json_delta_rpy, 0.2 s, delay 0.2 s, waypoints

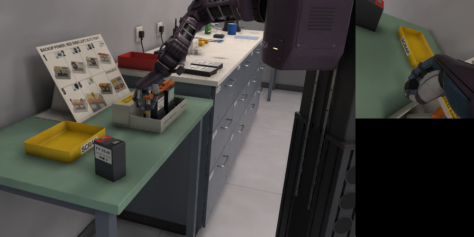R 422 -221 111, 0 0 -100, 99 11 0, 19, tips 13 24 104, 20 53 105, 5 56 105, -9 36 47, -18 35 43. Base. Camera 548 866 484, -19 -92 -35, -98 19 4

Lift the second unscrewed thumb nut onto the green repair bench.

{"arm": {"position": {"x": 2.9, "y": 14.7, "z": -65.0}, "rotation": {"roll": 0.1, "pitch": 0.0, "yaw": -0.5}, "grip": 0.05, "thumb": {"thumb_x": 3.2, "thumb_y": 26.1, "thumb_z": -10.1}, "index": {"index_x": -1.8, "index_y": -11.7, "index_z": -3.9}, "middle": {"middle_x": -0.6, "middle_y": -14.3, "middle_z": -5.9}, "ring": {"ring_x": 0.8, "ring_y": -0.7, "ring_z": 0.5}, "little": {"little_x": 0.4, "little_y": 0.0, "little_z": -0.1}}, "base": {"forward": 0.4, "left": -0.6, "turn_left": 0.0}}
